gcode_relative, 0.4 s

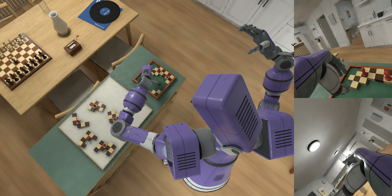R 414 -199 545, 0 99 16, 97 -4 24, 96, tips 15 -12 123, 21 106 124, 4 106 125, -13 107 122. L 552 192 109, 26 -23 -94, -95 9 -28, 29, tips 15 -25 124, 24 -69 126, 6 -69 125, -10 -40 66. Base. Camera 5 338 1134, 34 -8 -94, -18 -98 2

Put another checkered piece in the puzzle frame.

T2 G91 G1 X-58.0 Y76.6 Z-0.6 A3.2 B3.3 C-6.0 S28.9
